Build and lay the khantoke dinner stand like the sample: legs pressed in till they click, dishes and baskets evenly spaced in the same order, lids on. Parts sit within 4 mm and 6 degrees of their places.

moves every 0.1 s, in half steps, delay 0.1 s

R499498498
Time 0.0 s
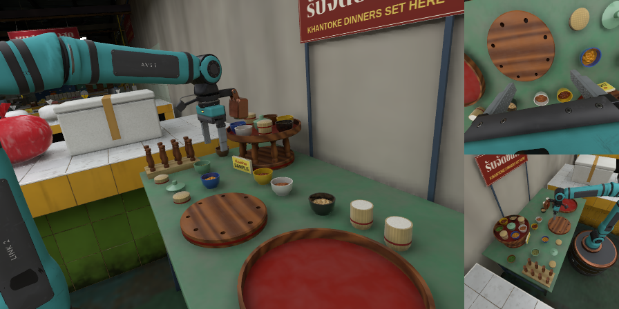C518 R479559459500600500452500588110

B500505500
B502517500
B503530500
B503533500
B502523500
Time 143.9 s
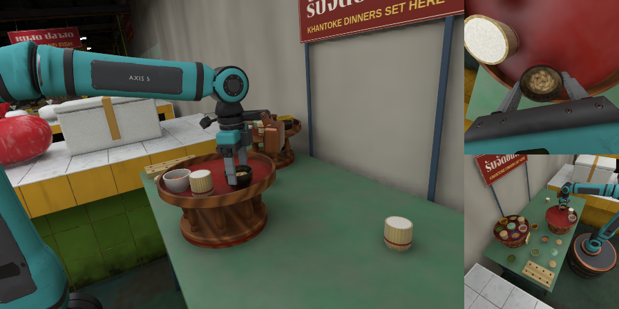C518 R496569414499600500536501593077

R499504498500500500514
R497500500500500500509
hold
hold
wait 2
R499482498500500500512
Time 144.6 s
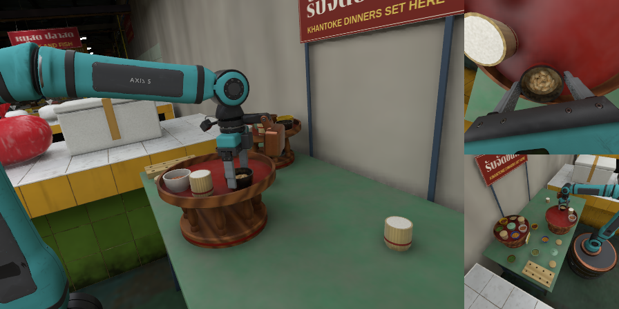C518 R495570414499600500536501593086

R497466500
R497446503
R495440512
R485446538
R474460571502498499500
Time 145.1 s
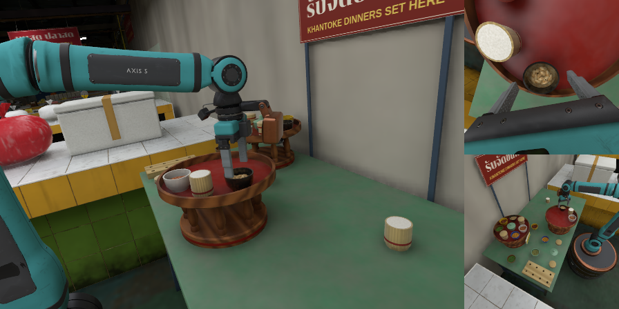C518 R495560417499600500536501593098

R460474611502496499500
R452480636
R445484653500496500500
R443488657500496500500
R443488659500494500500
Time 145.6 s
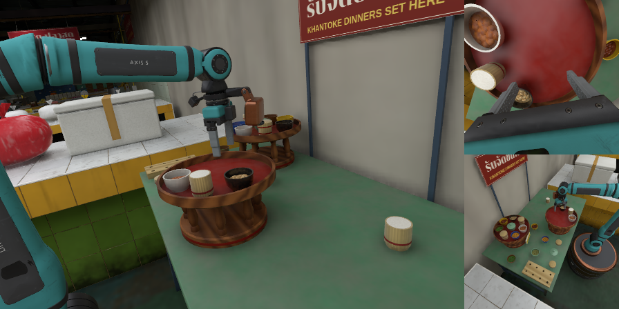C518 R485556446500600499533501594098

R443488659
R443488659503496500500
R443492657503496500500
R446502651503496500500
R449520642503496500500
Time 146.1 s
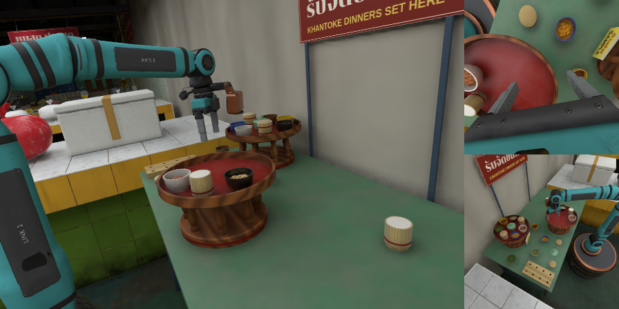C518 R474554478501600499530501595098

R456558622
R462596602503496503500
R473630574
R483646551
R489642527
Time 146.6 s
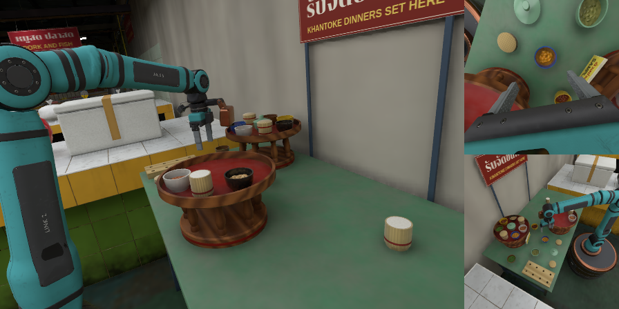C518 R465576503500600499528501596098

R492628515502500499500
R497600505
R498572501
R499540498
hold
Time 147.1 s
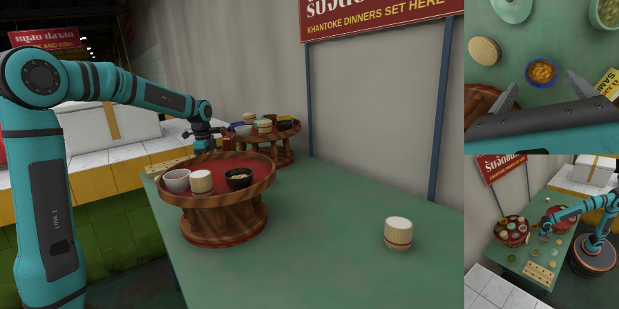C518 R464597505501600500528500596098

R500502497
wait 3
R499496498
hold
R500494497
hold
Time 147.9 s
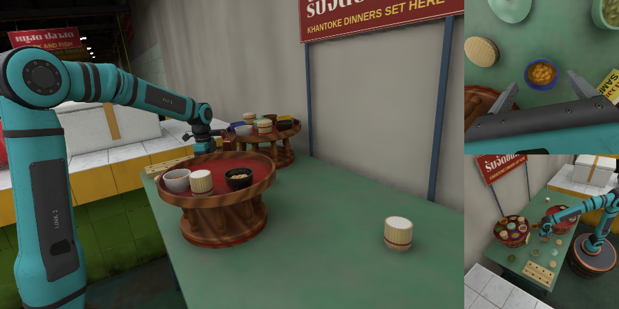C518 R464598505501600500528500596098

hold
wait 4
R499506498
R499516498501500502500
R499532498
R499542498
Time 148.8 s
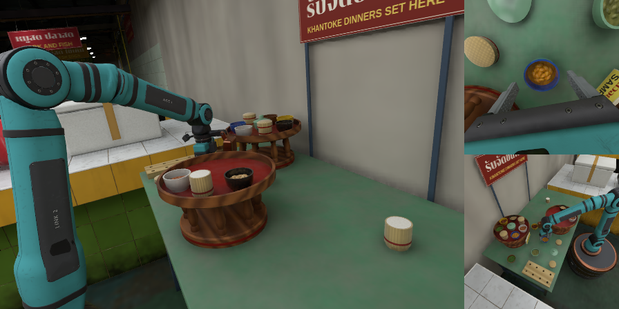C518 R464600505500600500528500596098

R499540498
R499530498
R500516497
R500504497500500500460
R500498497500500500460
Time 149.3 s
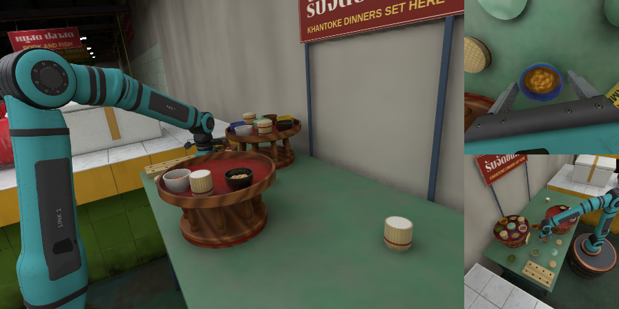C518 R464607505500600500528500596097

R499496498500500500460
R499498498500500500490
R499498498500500500490
R499498498500500500490
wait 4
R500484497
R500464497
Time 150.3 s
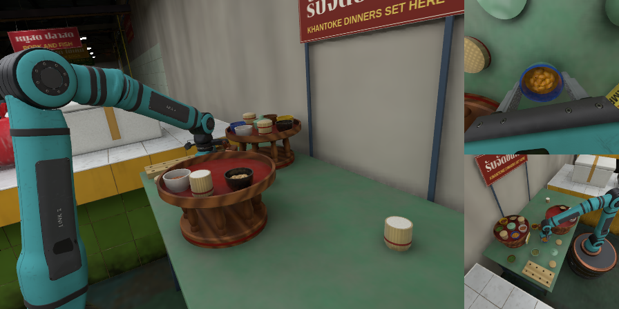C518 R464607505500600500528500596077

R500430497
R497400497
R499372498
R499352496
R497344487
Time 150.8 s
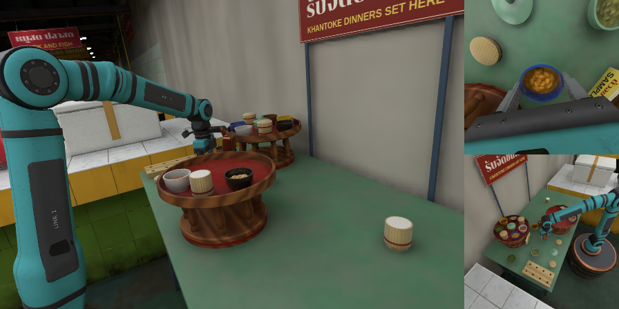C518 R464588505500600500528500596077

R495346473500502500500
R491362445500504500500
R485382416500508500500
R478414386500510500500
R473442364500512500500
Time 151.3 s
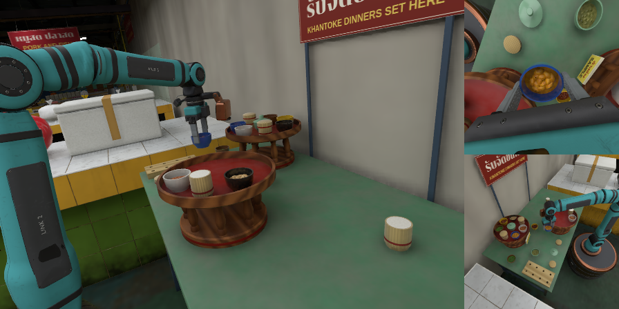C518 R462558494500600500531500595077

R471470350500514500500
R469490347500514500500
R472506354498514501500
R475520370498512501500
R481542399497508500500
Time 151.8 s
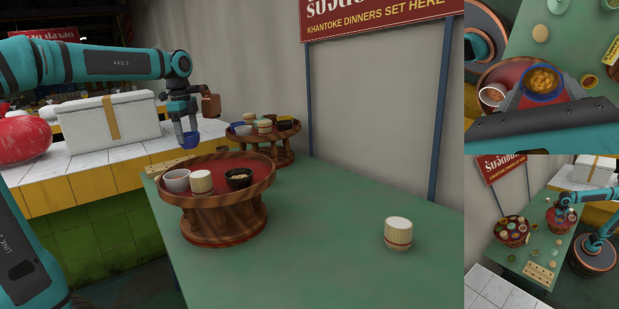C518 R456553462500600501541499591077

R485560429499506498500
R491562461
R495550481
R499528493
hold
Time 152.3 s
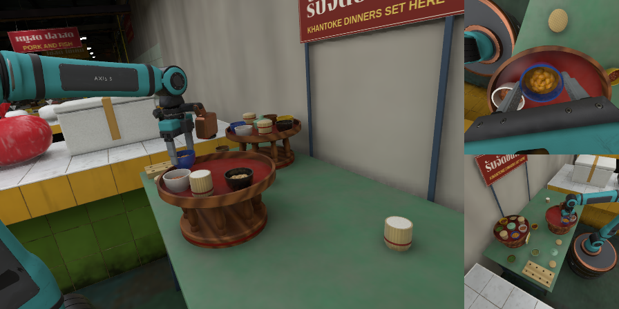C518 R454565450500600500544500590077

R499500498
hold
hold
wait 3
R499500498
hold
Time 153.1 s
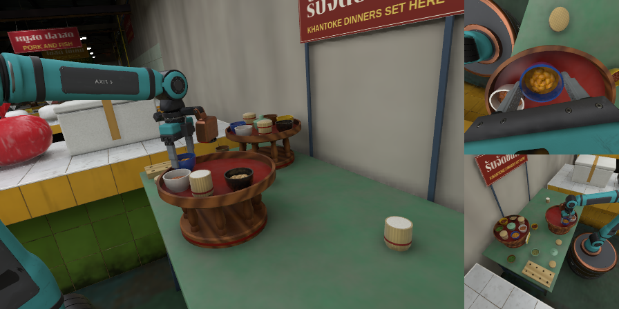C518 R454566450500600500544500590077

hold
hold
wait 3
R498504501
R498512501
R498518501
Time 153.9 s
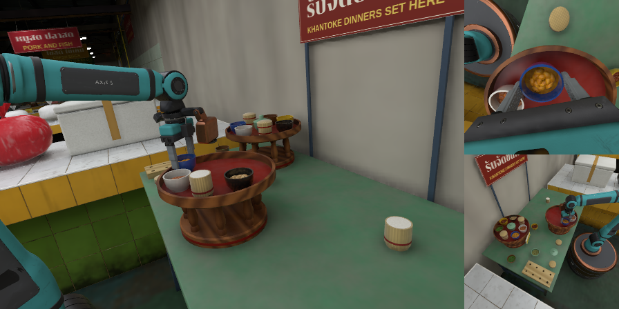C518 R454568450500600500544500590077

R499518498
R499510498
R499504498500500500514
R499500498500500500510
hold
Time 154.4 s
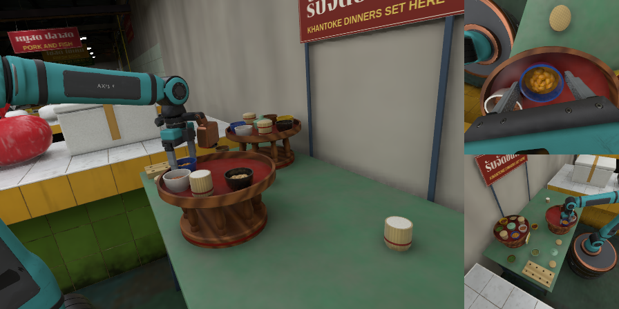C518 R454570450500600500544500590091

hold
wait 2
R497484500500500500512
R497468500
R501444502
R511430507
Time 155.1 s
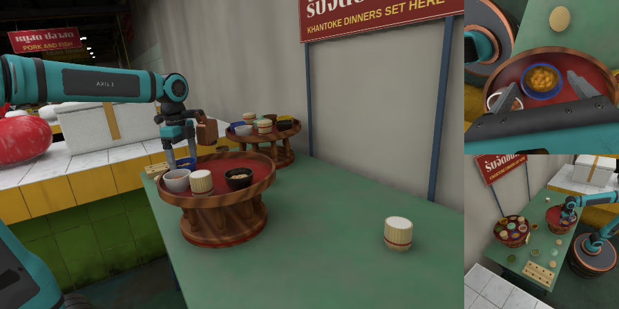C518 R454566451500600500544500590099

R532430523500502503500
R557442544502502506500
R586462566504504507500
R607478582505504509500
R619490591505506509500
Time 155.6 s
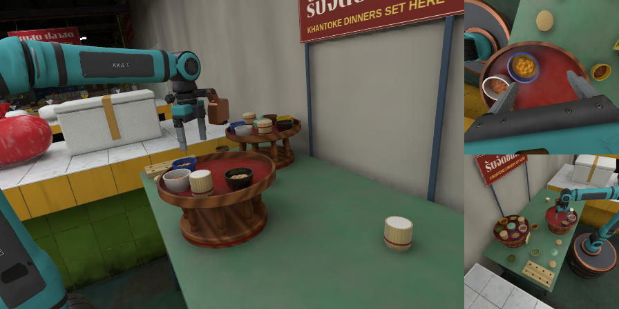C518 R468554461496600502546500589099

R624496592505506509500
R622502591506506511500
R622512591506504511500
R618530589508504509500
R613550586506504508500
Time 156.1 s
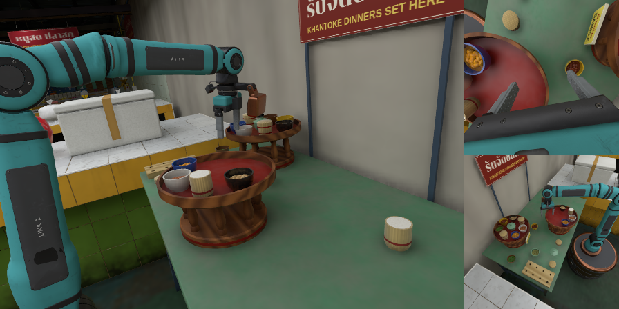C518 R493555480488599506549501587099

R601574577506504508500
R590594568505504506500
R573616554504504505500
R554628541503504503500
R533626524
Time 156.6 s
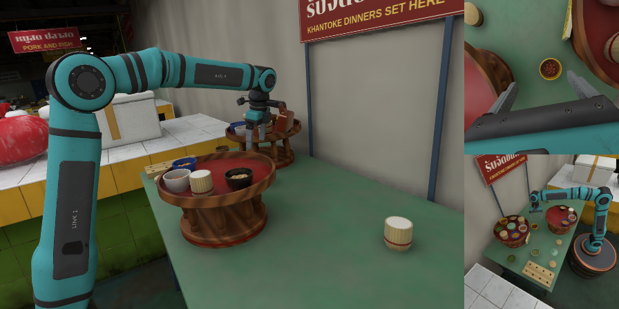C518 R514575496483598509551501586099

R517610514
R507586505503500500500
R503564500
R502536499
R499514498
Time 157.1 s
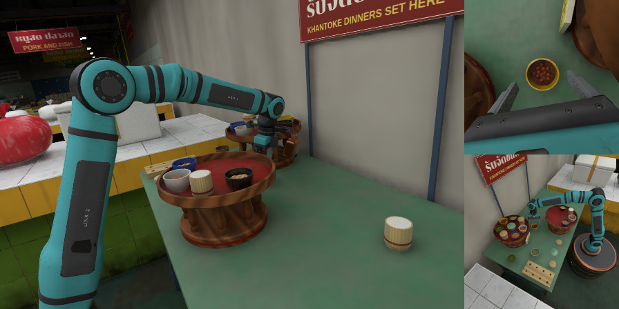C518 R518597499482598511552500586099

R499500498
hold
hold
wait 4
R497504500
R497514500
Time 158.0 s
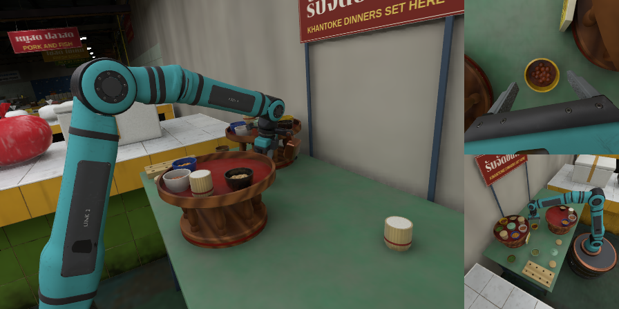C518 R518598499482598511552500586099

R493530501
R491540502
R491538502
R494528502
hold
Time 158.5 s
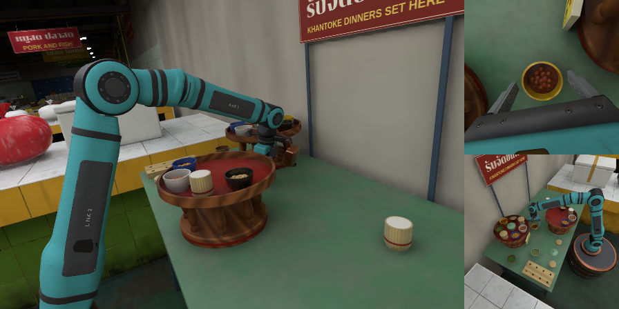C518 R517605500482598511552500586099

R497504500500500500460
R499500498500500500460
R499498498500500500460
R499498498500500500490
R499498498500500500490
R499498498500500500490
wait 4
R502484496
R503466495
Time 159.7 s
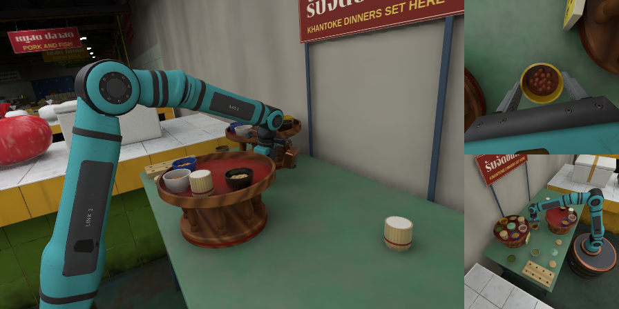C518 R516606500482598511552500586077

R506436492
R506414492
R504394492
R500382487500498500500
R498366478500494500500
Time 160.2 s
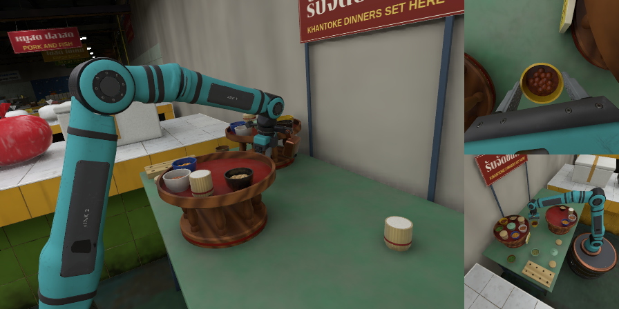C518 R518590499482598510552500586077

R495352465500492500500
R490348444500486500500
R484356422500482500500
R480380392500474500500
R475410367500470500500
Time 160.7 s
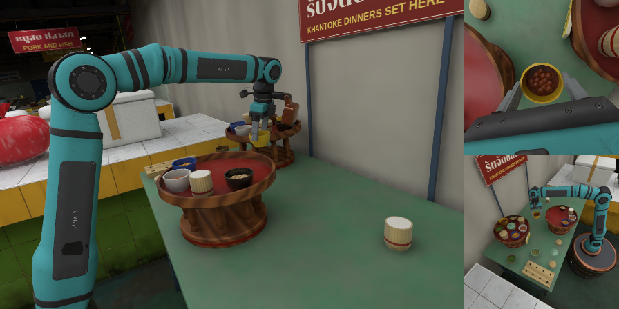C518 R516559488482598509543500590077

R473446348500464500500
R471476340500462500500
R471506337498462501500
R471526340498462501500
R474550363497468500500
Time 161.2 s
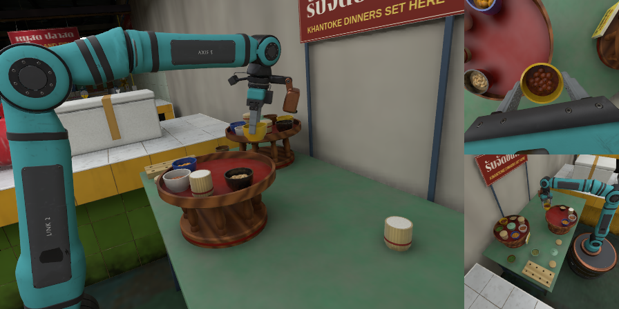C518 R510551454480598504517499599077

R480566392499474498500
R488568435499484498500
R493554467
R495532488
hold
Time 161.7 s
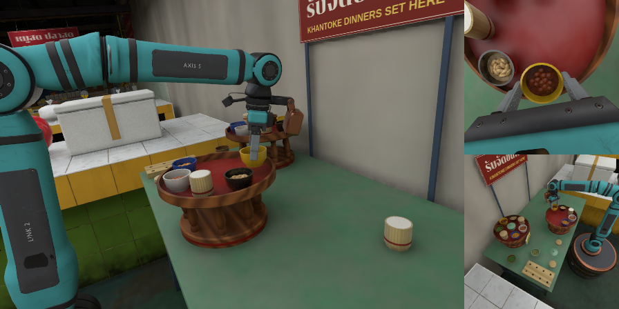C518 R507564436480598501502500600077

hold
hold
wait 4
R498506501
R500514503500498503500
R500520503
